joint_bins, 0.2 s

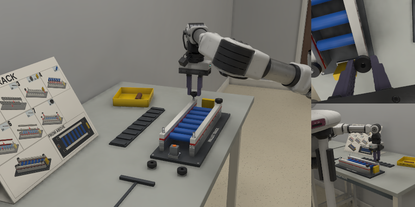R joints -24 109 83 110 70 90 -153, 611 -253 918, 0 1 -100, 91 -42 0, 26. Torso joints 530. Base. Camera 812 1077 1354, -4 -94 -34, -100 4 -1

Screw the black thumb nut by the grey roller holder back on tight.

128 127 130 129 130 126 128 0 128 128 128 128
